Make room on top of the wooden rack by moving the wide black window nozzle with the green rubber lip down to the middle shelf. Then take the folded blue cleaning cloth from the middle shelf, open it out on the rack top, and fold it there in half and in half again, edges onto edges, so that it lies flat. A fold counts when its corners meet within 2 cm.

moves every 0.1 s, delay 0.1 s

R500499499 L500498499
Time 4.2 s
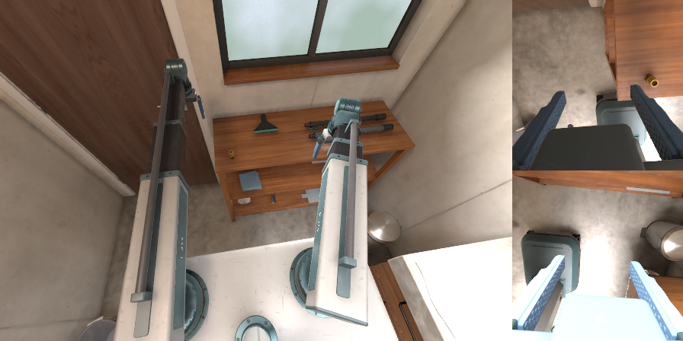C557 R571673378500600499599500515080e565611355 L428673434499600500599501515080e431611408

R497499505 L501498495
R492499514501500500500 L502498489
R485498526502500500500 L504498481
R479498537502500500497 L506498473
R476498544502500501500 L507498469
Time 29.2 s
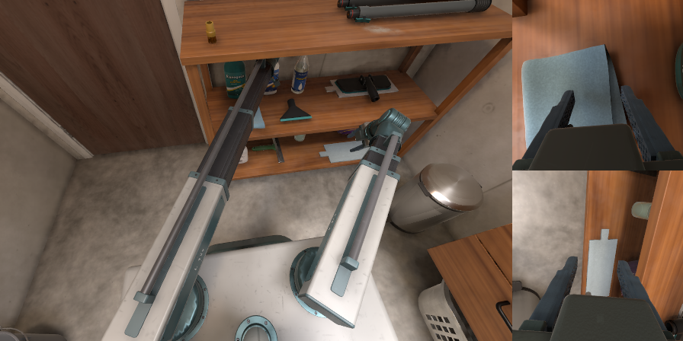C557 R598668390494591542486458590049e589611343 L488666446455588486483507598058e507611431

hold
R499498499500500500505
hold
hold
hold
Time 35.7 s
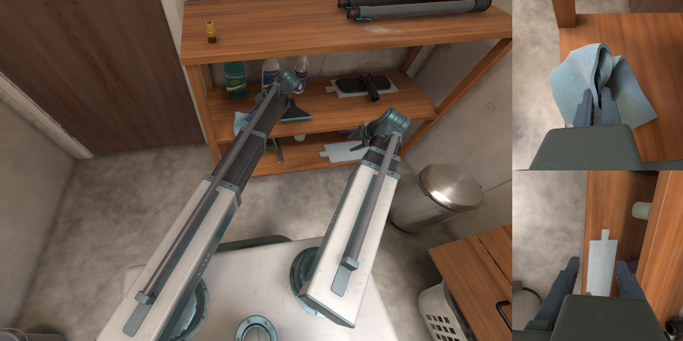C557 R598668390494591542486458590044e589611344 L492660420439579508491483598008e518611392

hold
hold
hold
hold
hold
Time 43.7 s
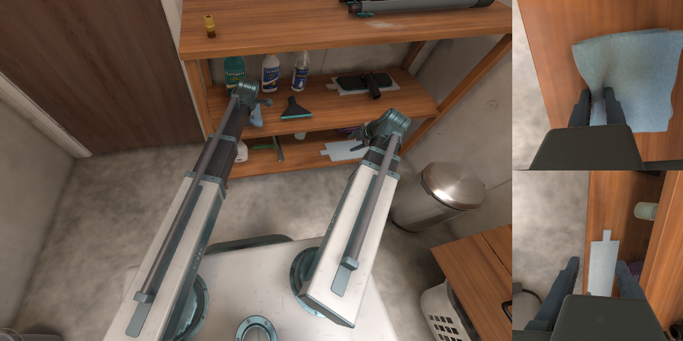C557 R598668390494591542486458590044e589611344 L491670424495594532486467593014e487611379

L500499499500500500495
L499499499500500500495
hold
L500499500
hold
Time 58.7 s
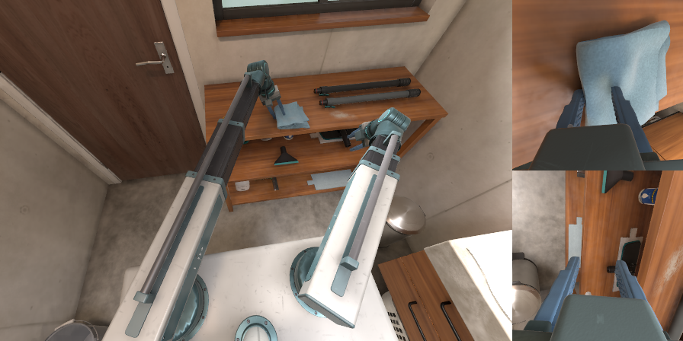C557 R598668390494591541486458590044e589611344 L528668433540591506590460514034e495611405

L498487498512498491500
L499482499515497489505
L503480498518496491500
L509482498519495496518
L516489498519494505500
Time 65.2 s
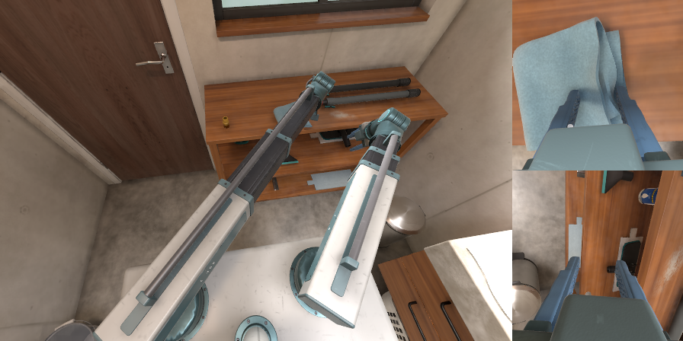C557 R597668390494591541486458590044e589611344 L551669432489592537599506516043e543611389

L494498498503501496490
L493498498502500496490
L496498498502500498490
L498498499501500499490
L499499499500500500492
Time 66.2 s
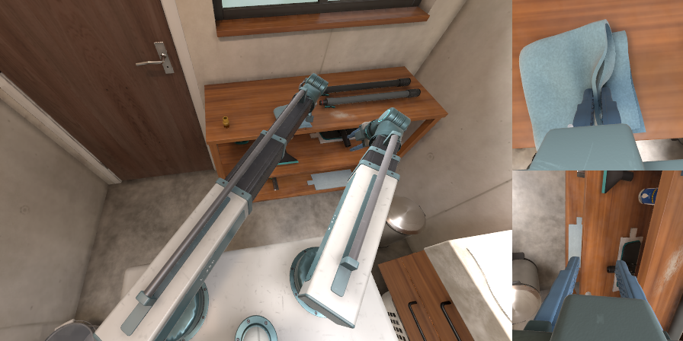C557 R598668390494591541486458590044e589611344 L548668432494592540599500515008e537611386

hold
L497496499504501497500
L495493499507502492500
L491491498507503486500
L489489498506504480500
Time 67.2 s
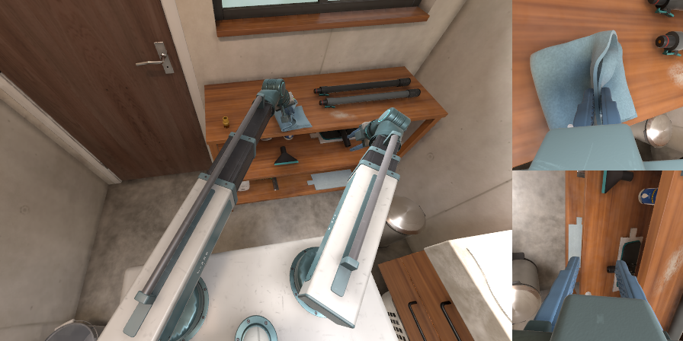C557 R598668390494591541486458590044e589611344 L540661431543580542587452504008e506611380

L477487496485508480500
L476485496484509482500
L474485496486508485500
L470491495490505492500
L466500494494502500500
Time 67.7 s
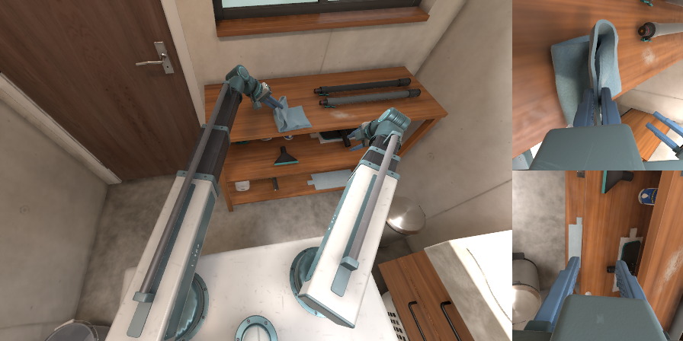C557 R598668390494591541486458590044e589611343 L526655429570570514570429509008e479611395

L464507494497501505500
L462512494498501509500
L462516495498500512500
L464518495498500514500
L471514496498500512500
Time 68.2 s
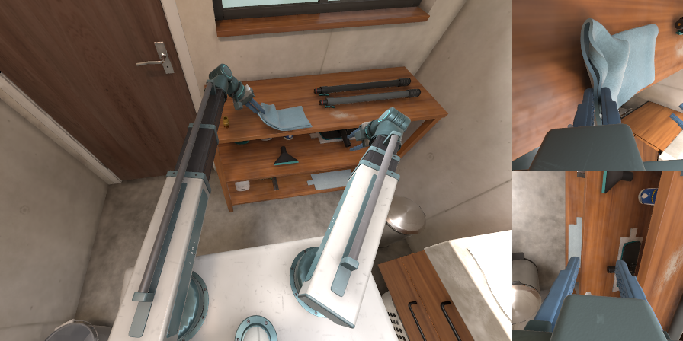C557 R598668390494591541486458590044e589611344 L506661427559580509579440512008e467611396

L479509497498500508500
L489505498499500505500
hold
L500499498
hold
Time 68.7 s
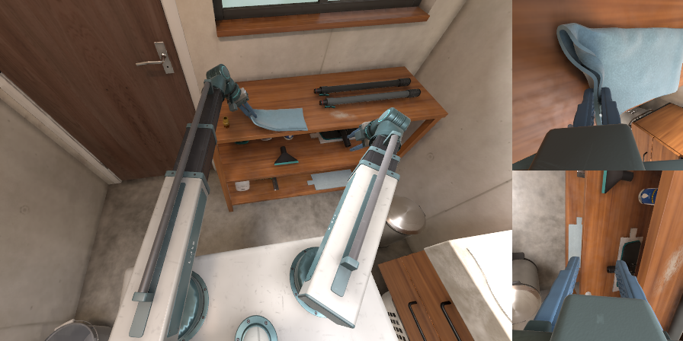C557 R598668390494591541486458590044e589611344 L499665426550586507585450513008e465611396

hold
hold
hold
L500499499500500500522
hold
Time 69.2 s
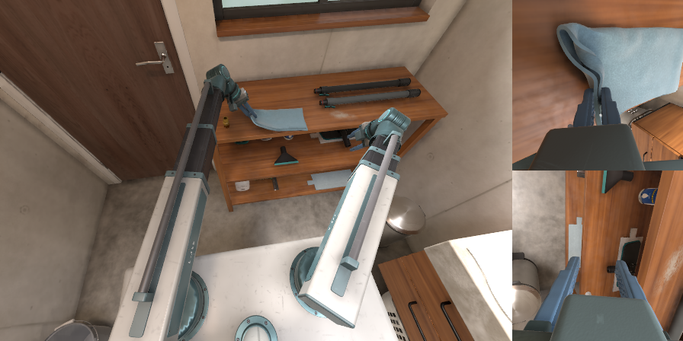C557 R598668390494591541486458590044e589611344 L499665426550586507585450513008e465611396

hold
hold
hold
hold
hold
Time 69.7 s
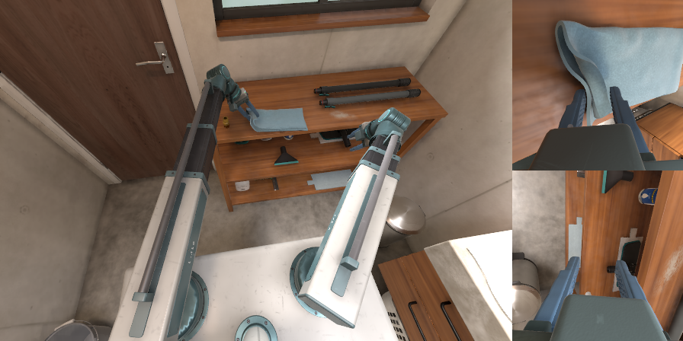C557 R598668390494591541486458590044e589611344 L499665426550586507585450513030e465611396

hold
hold
hold
R496497501502500502500 L494495498501500497500
R491495504503499505500 L489491497502500493500
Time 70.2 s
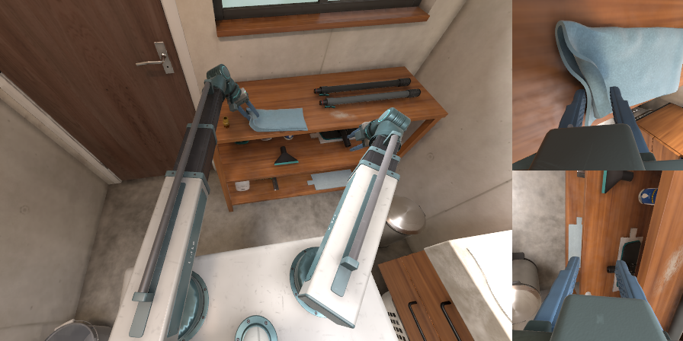C557 R597668390493591542486458590044e589611344 L499665426550586507585449513030e465611396

R484493508505498508500 L486483496503501488500
R480490511506498510500 L485477496505503484503
R478488512506498511500 L489477496510508486500
R478487513506498511500 L495482496514514491507
R479486513506498511500 L499490496518518497500
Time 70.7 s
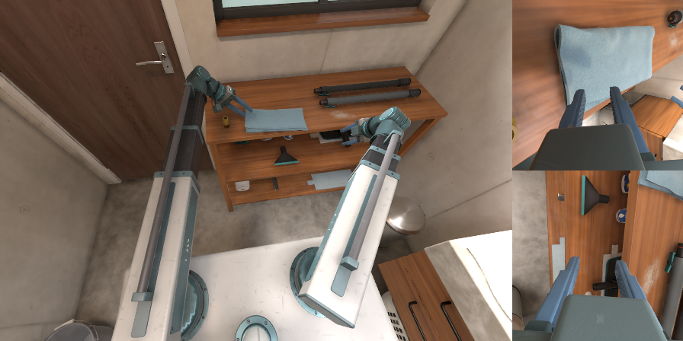C557 R588663396477584549492448585044e590611344 L493656425569572511573431499030e450611393

R479485513506497511500 L501496496521521501510
R478487513503496512500 L501499495522522503500
R476489513499495513500 L501500495522522504513
R476493514493494513500 L501500495522522504500
R476496514489493513500 L502500496521522504503
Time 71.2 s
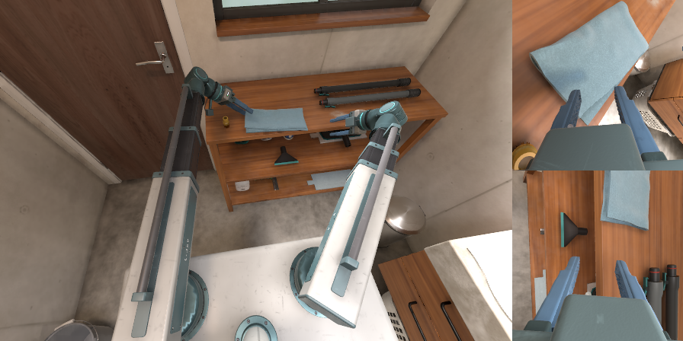C557 R576658404456575550498444583044e591611350 L493655423570570510563445446043e449611391

R476498515486492512500 L501503496520523505500
R475499514484491511500 L501505496518524506500
R475500514482493508500 L500508497516526507500
R475502514481496505500 L500509498515526508500
R474506515479500499500 L500509498515526508500
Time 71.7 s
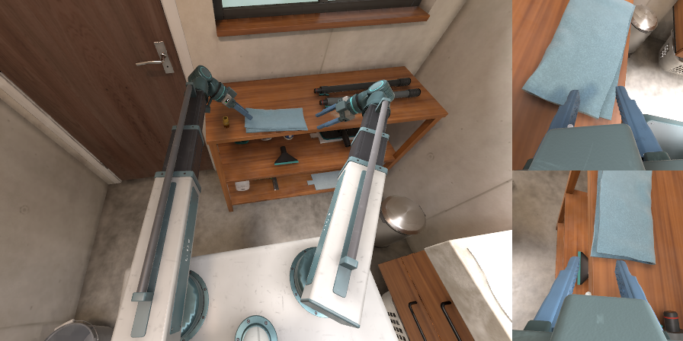C557 R563658412437575520495470595044e592611375 L494658421566575503533475409044e451611393

R474510515479504495500 L499509497514526508500
R478509512483506493500 L499507498511520507500
R485506508487505494500 L500505498508514505500
R492502504493503497500 L500501498505507502500
L499499499
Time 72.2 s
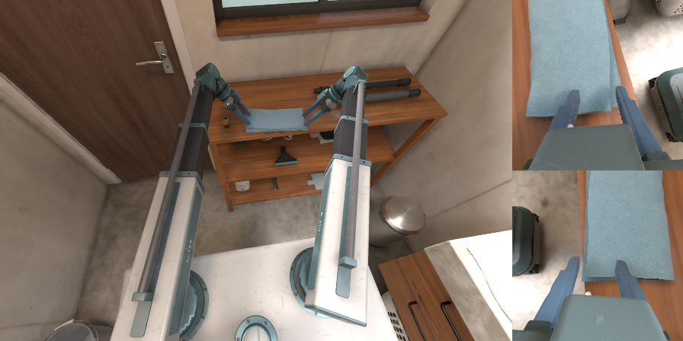C557 R552663419444583499501502600044e580611395 L494663421556583497498497400044e457611397

L499498499500500500500
hold
R500499499 L500500500500500501500
R500504499500498495500 L499505499500501505500
R500509499500497490500 L498509498500502510500
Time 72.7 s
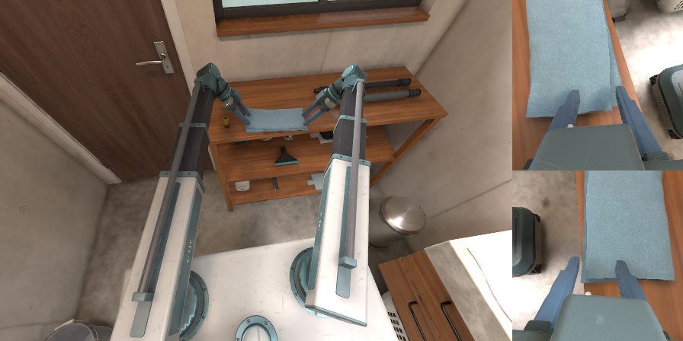C557 R552663419445584499501503600044e579610397 L494663421555584497497498400044e457610397

R500511500501496487500 L498511498501502512500
R500510499501496487500 L498510499501502512500
R500509499500496488500 L497510499500502512500
R500507500500497489500 L498508499500502511500
R500504500501498492500 L499504498501501507500
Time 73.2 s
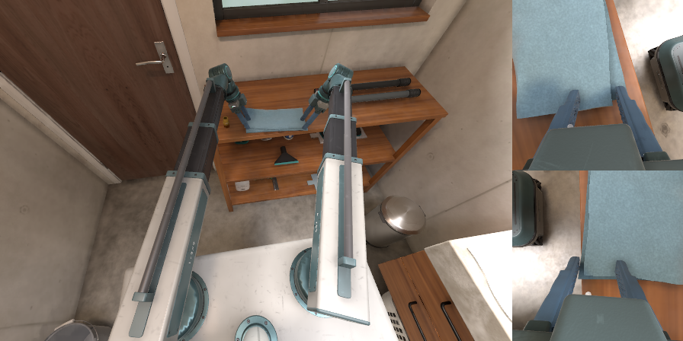C557 R552670419465594496495503600044e570610398 L493669421535594495494497400044e466610398

hold
L499498499500500501500
hold
R500498499500500500485 L500498500500500500485
R499498502 L500499502
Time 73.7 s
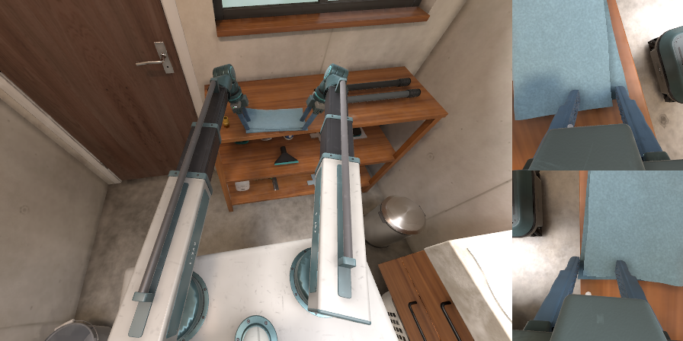C557 R552671420470595496493502600044e566611398 L492670421531595496493498400044e469611398

R499498505500500500471 L500499504500500500471
R499498506 L500499506
R499498506500500500460 L500499506500500501490
R499498506500500500490 L500499506500500501490
R499498505500500500491 L500499505500500501492
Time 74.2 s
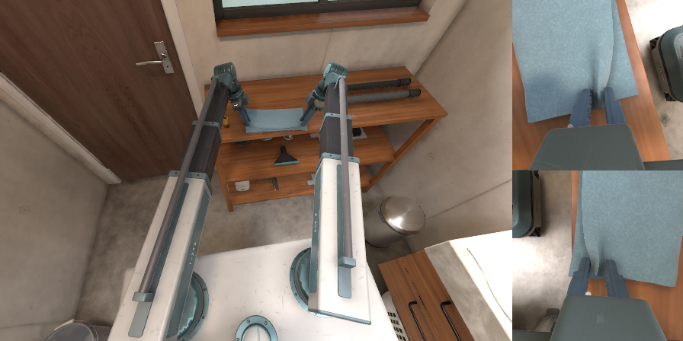C557 R552671423470595496493502600011e566611401 L493671424530595496493497400015e470611401

R500498502500500500495 L500498503500500500492
R500498500 L500498501500500500492
hold
hold
hold
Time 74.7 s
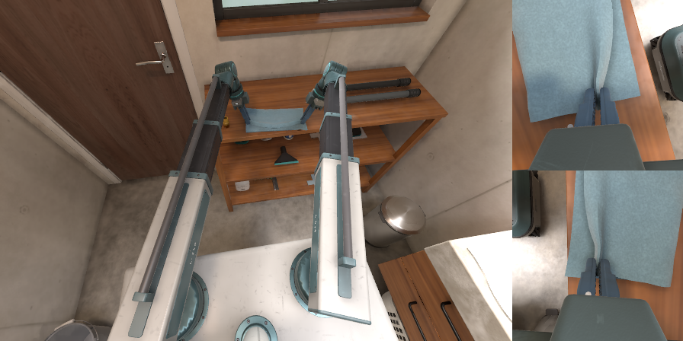C557 R552671424470595496493502600004e566611402 L493671425529596495493497400006e470611403

hold
hold
hold
hold
hold
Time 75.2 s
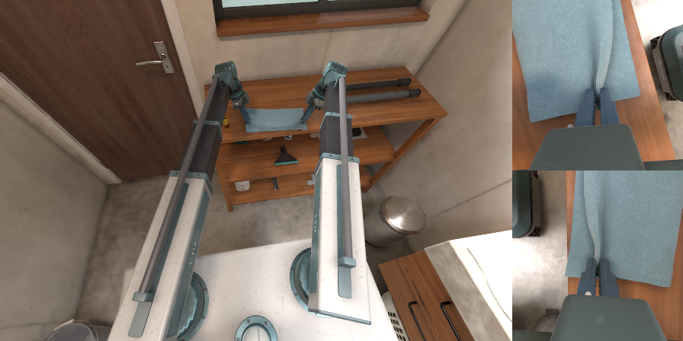C557 R552671424470595496494502600004e566611402 L493671425529595495493497400006e470611403

hold
hold
hold
R499498502505501500500 L500499501505499500500
R498499505511501499500 L500499504511498501500
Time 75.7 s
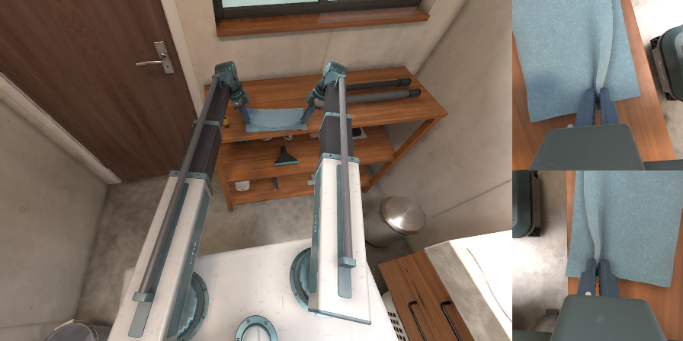C557 R552671424470595497494501600004e566611402 L493671425529596496494498400006e470611403

R498499508518502494500 L499500507518496507500
R498497512523503490500 L498499510523495514500
R498491513526503489500 L498495510523495517500
R498485513526503490500 L497490510520495517500
R497479516525503492500 L497484512521494515500
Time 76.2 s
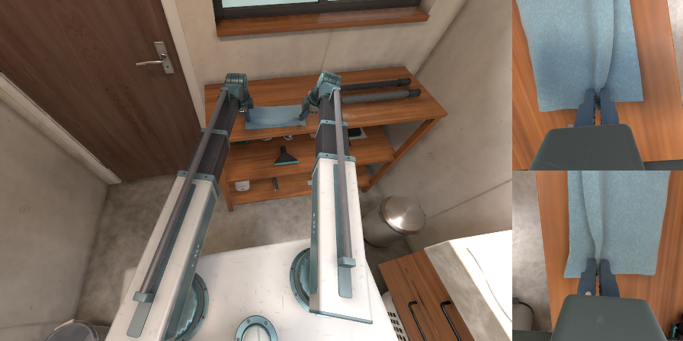C557 R551669430483593533495465594004e559611387 L492670430509594532497532405005e479611387

R497476520524502494500 L497478514522494512500
R496475528521500497500 L496476522520495508500
R495476536517499499500 L494475530518495504500
R495481540513499500500 L494478537516495501500
R494486540509498500500 L494482538512496499500
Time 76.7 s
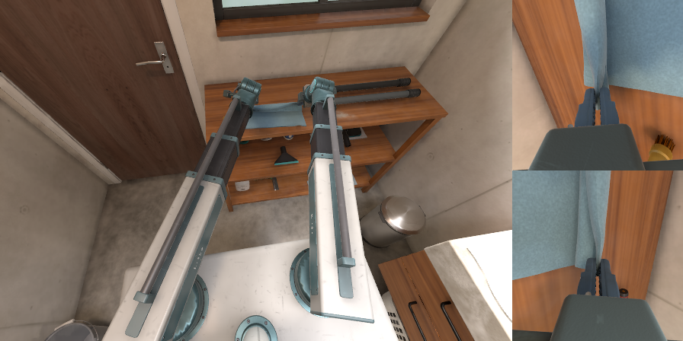C557 R549658445490575565493434575004e553611379 L490659442491577563499563422005e488611378

R494494540504498498500 L493490539506496498500
R494501539498498498500 L493499539500496497500
R494506539495498498500 L493506539496496496500
R495510538492498497500 L493510537493496495500
R495514536489498496500 L494514535489496495500
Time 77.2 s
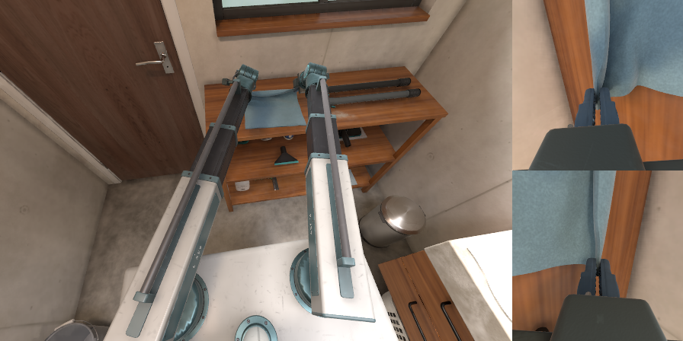C557 R546659468490576564488435575004e551611400 L487658464490576564508565424005e487611397

R495516533486498496500 L494517532486496495500
R496514525487499497500 L496514525487497496500
R498508516491499498500 L497509516491498497500
R499502507 L498502506495499498500
R500499501498500499500
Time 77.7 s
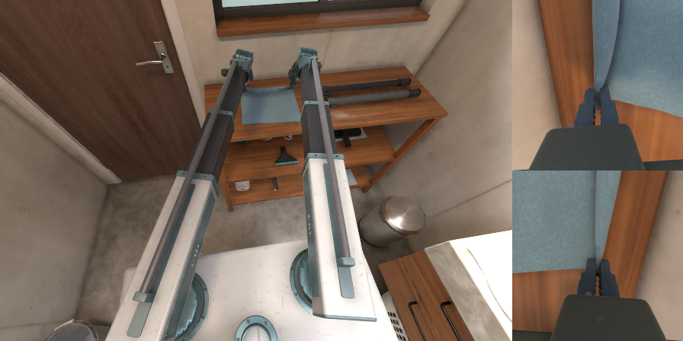C557 R544666482492588547483452586004e548611427 L485666478493588547517547414005e484611423

hold
hold
R499503501495500499500 L499503501495500499500
R499507502490500498500 L499507502490500499500
R499505502492500499500 L499505503493500499500
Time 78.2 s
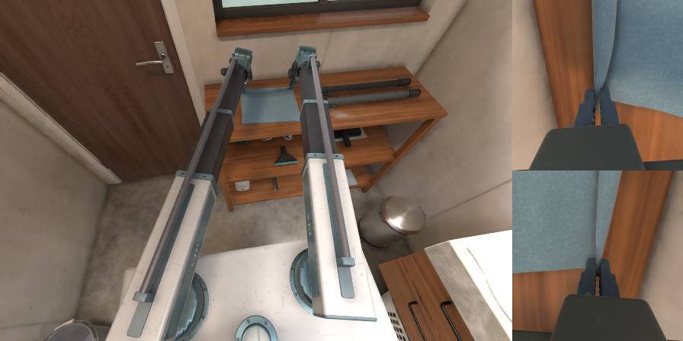C557 R544668483494590542483457589004e547611430 L485668479494591542517542411005e483611426

L500500500
hold
hold
hold
hold
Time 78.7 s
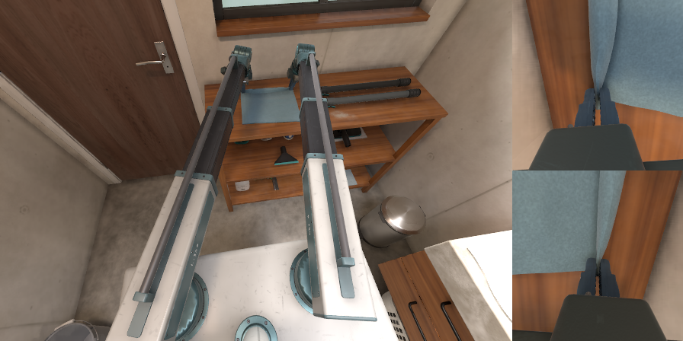C557 R544669483494592538483461591004e547611434 L485669479494592538518538409005e483611430

R500498499500500500500
hold
hold
hold
R500498499500500500520 L500498499500500500519
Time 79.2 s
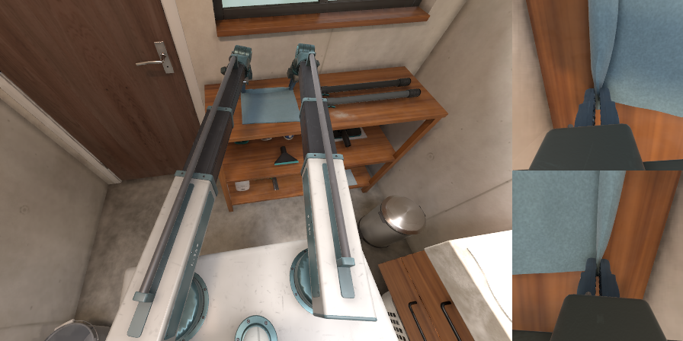C557 R544669483494592538483461590004e547611434 L485669479494592538518538409005e483611430

hold
hold
hold
hold
hold
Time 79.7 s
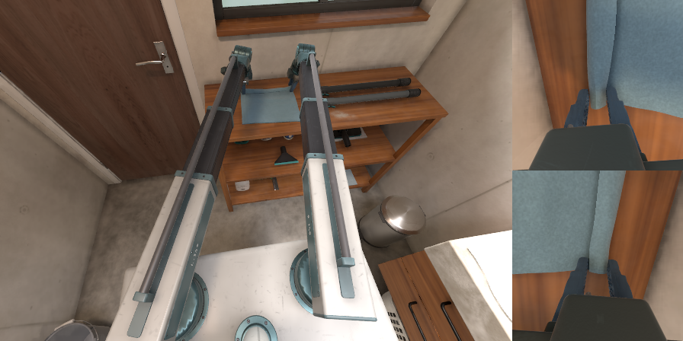C557 R544669483493592538483461591024e547611434 L485669479494592538518538409025e483611430

hold
hold
hold
hold
R499498499500500499500
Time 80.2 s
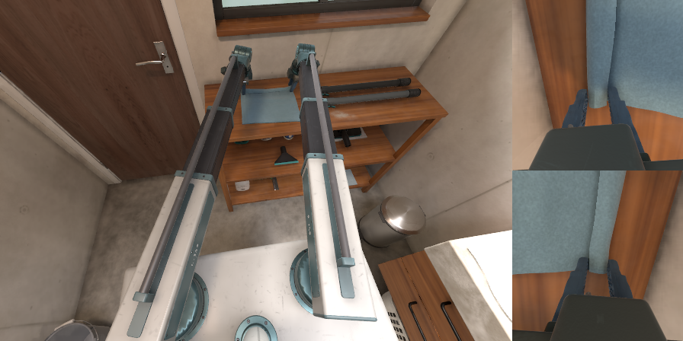C557 R544669483493592538483461591024e547611434 L485669479494592538518538409024e483611430

hold
hold
hold
R499498502 L499497502
R499497506 L498497506
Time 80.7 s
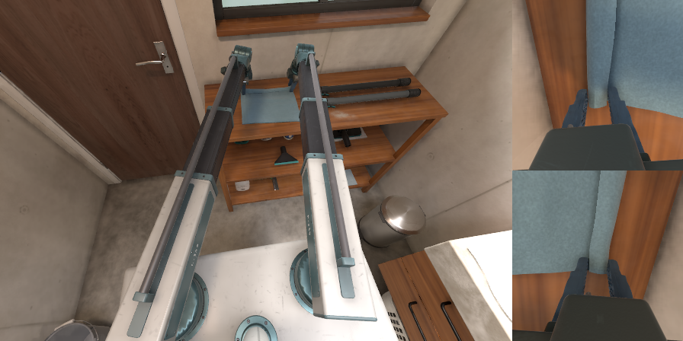C557 R544669483494592538483461591024e546611434 L485669479494592538518538409024e483611430

R498496510501500500500 L498496511501500500500
R497495514503500500500 L497495514503500501500
R497491515507500501500 L497491514507500501500
R498487513510500502500 L497488513510500502500
R499482506514500502500 L498482507514500502500
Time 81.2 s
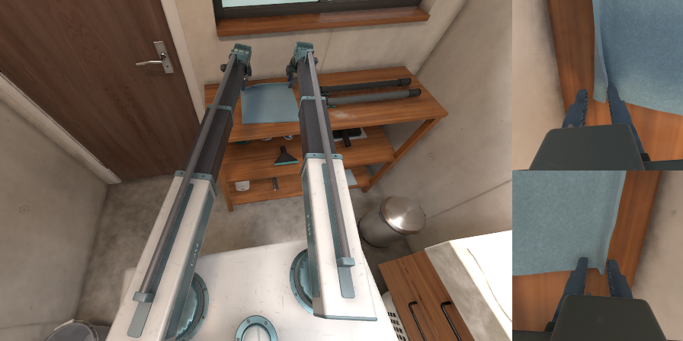C557 R543667490493589545483455588024e546611437 L484667486493589544517545412024e483611433

R499478501516500502500 L500478501516500502500
R500479498515500502500 L499480498514500502500
R500484498511500502500 L499484499510500502500
R500491499 L500491500506500501500
L500495499
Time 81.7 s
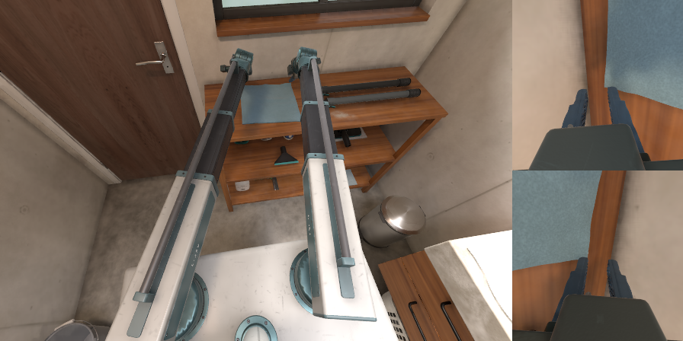C557 R543659491490577564485436575024e547610427 L484659487490577564515564425024e484610423

hold
hold
hold
hold
hold
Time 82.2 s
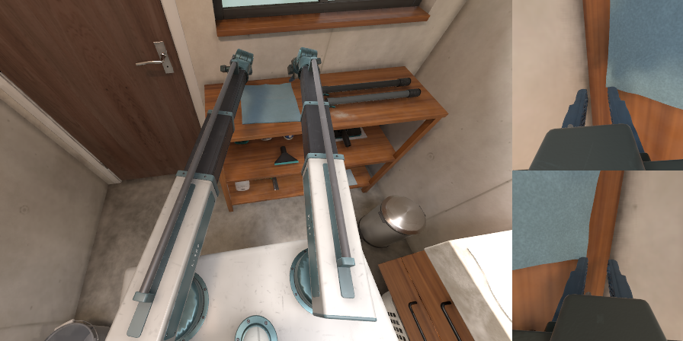C557 R543659491490576564485435575024e548611426 L484659487490576564515565425024e484611422

R500497499
hold
hold
R500497490500499503503 L501498490500501497505
R501497479498498508509 L502498479501503492508
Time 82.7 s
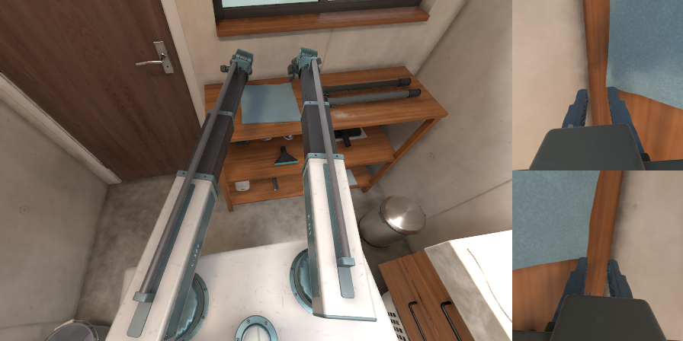C557 R543659490490576564485435575024e548611426 L484659487491576564515565425024e484611422

R503498466496496513500 L503497465500506486500
R503498457494494517514 L503497456499508482514
R504498453491494518500 L504497452497509481500
R504498452489494517506 L505498451494509481506
R504498452488494516500 L504501451491509483500
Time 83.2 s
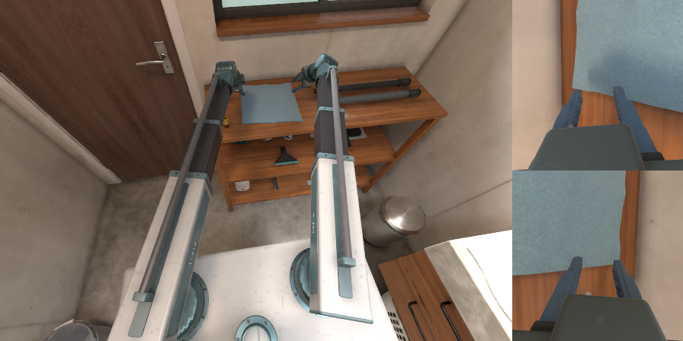C557 R545659470464576553496442581043e562611414 L486659466521576561523557421044e471611405

R503499452486495514500 L504503452488510486500
R504505452481496509500 L504507455483511490500
R505511452477497504500 L504510457480512493500
R504513453474498500500 L503510458477512495500
R504510454474499499500 L502507459476512496500
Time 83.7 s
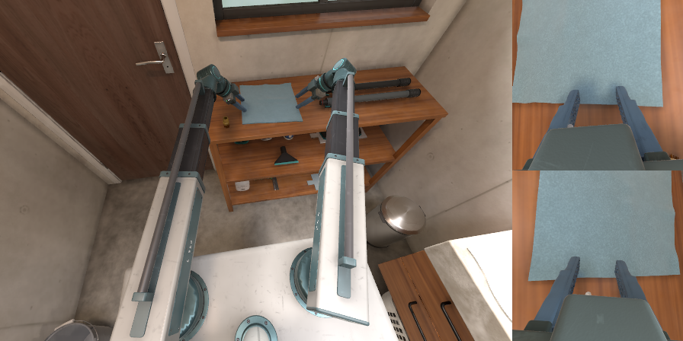C557 R547662444447581524499471596044e574611405 L488663441546583531516527405044e458611396

R503505463478499499500 L501502467480511497500
R503502474484499499500 L501499477486508498500
R502500487 L500499488492504500500
R500499495497500499500
hold
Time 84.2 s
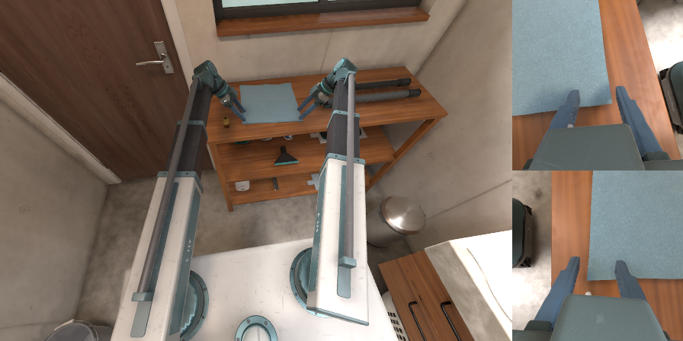C557 R548664430448585499497499600044e575611406 L488665429551586502503501400044e455611402

L500498499
hold
hold
hold
hold
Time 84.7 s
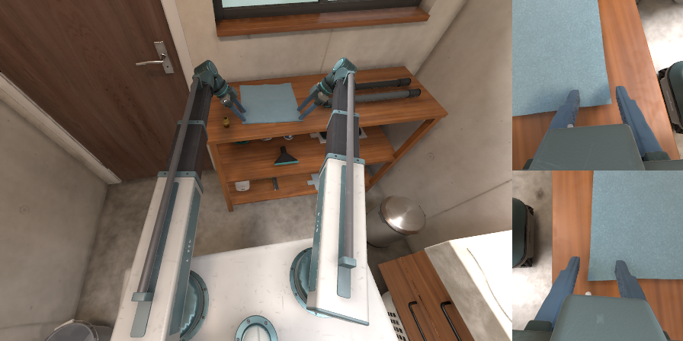C557 R548665430448586499498500600044e575611407 L488665429551586502503500400044e455611402

R500498499
hold
hold
R501504500500500495500 L500504499500499505500
R502509501500500489500 L499509499499498510500
